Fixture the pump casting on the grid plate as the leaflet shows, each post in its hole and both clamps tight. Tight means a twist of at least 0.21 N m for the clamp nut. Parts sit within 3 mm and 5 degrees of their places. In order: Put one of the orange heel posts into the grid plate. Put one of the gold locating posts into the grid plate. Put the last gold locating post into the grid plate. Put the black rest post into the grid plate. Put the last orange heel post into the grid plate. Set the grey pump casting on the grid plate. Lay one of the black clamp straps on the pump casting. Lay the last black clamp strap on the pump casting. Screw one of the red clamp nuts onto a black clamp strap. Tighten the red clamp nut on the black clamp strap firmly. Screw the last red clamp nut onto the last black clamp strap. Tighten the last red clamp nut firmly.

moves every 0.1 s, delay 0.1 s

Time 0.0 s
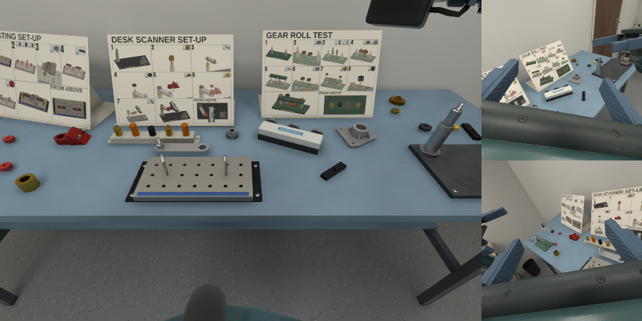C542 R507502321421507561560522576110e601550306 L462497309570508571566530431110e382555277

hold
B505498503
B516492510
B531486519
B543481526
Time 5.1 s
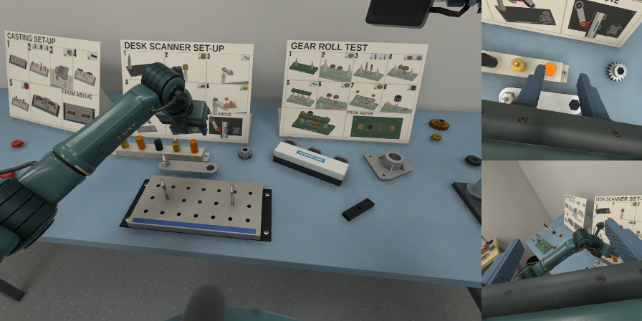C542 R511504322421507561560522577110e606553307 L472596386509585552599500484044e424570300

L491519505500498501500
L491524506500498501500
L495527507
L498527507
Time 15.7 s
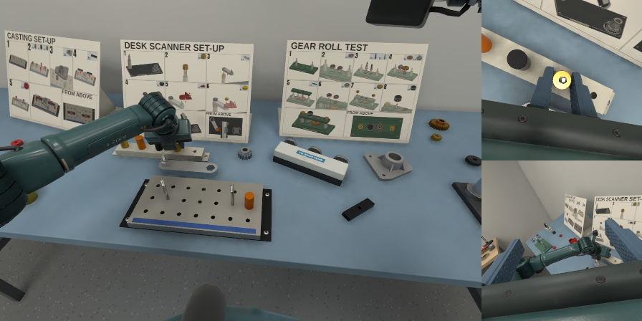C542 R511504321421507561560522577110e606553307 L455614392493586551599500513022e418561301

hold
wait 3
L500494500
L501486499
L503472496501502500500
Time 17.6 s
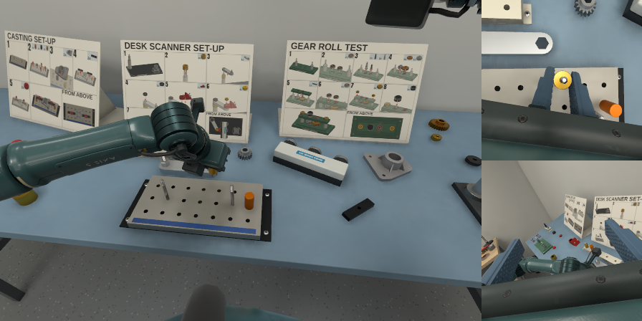C542 R511504322421507561560522577110e606553307 L488602354517585549594501466021e410558298

L504518495
L501509499
hold
L500500500
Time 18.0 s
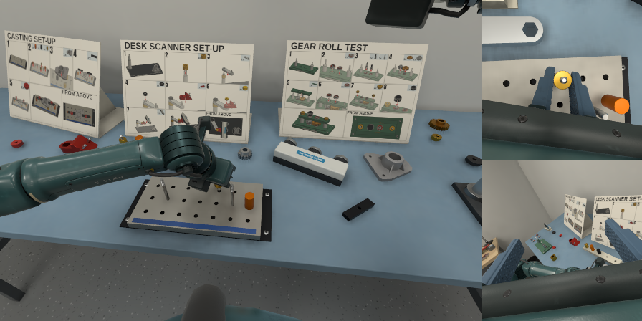C542 R511504322421507561560522577110e606553307 L490609352518586548593500464021e410562297

hold
L500500500500501500500
L499501500
L499503500
L499504500
L500504500
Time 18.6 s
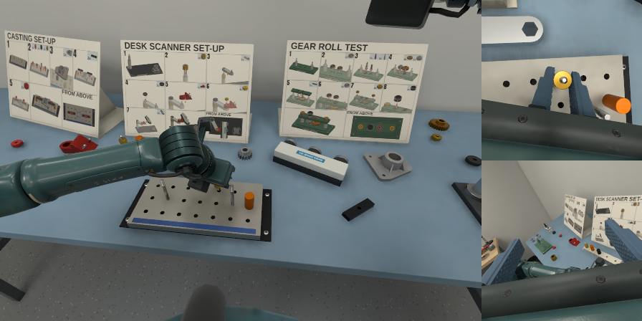C542 R511504322421507561560522577110e606553307 L490609352518586548593500464021e410563297

L500504500
L500505500
L500506500
L500505500
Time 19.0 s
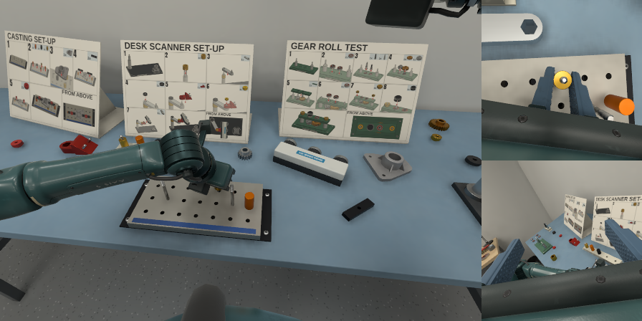C542 R511504321421507561560522577110e606553307 L490611352518586548593500464021e410564296

L499505500
L499505500
L499505500
L500505500
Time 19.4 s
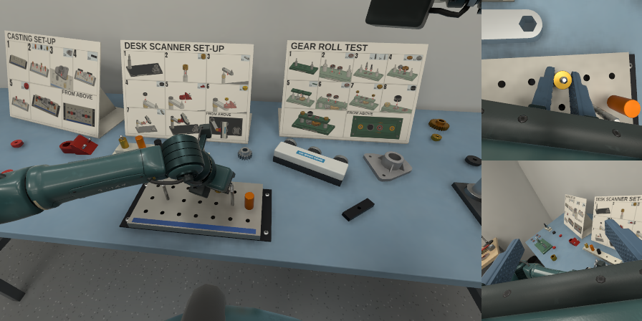C542 R511504322421507561560522577110e606553307 L490614352519586548593500463021e410565296

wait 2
L500503500500500500500
hold
L500500500
hold
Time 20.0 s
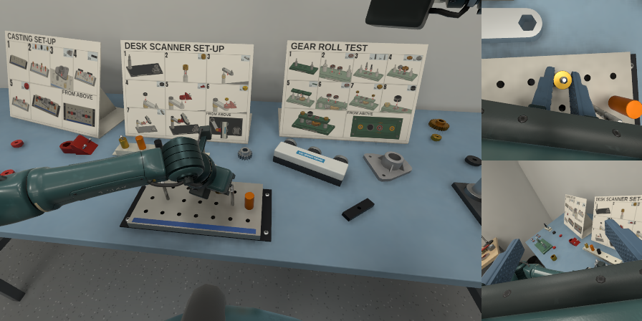C542 R511504321421507561560522577110e606553307 L490614352519585549593500464021e410565296

hold
hold
L500500500500500500511
hold
hold
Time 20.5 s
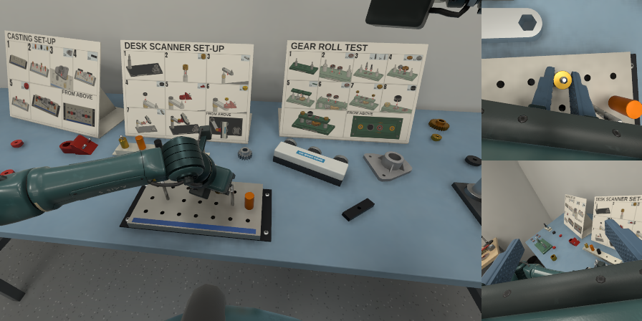C542 R511504322421507561560522577110e606553307 L490614352519585548593500464021e410565296

hold
hold
L500497500
L500492500
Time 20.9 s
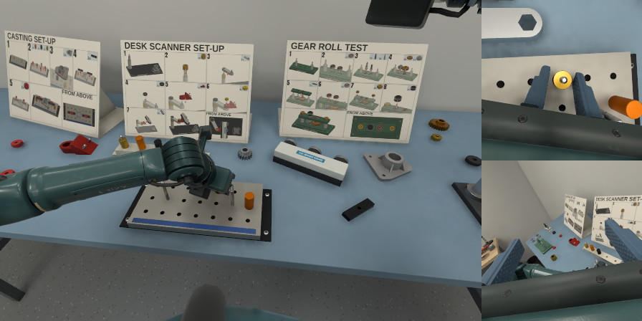C542 R511504322421507561560522577110e606553307 L490614352519585548593500464032e410565296

L497480502
L492469504500501500500
L480465511501501500500
L468470517501502499500
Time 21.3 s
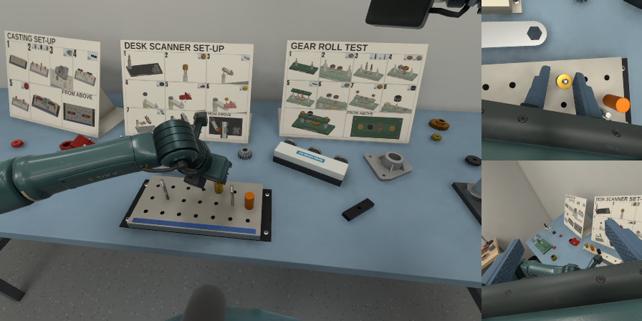C542 R511504321421507561560522577110e606553307 L487605353519585549593500463032e409562296

L458478523502502499500
L454485525502502499500
L453490525502502499500
L453493525502502499512
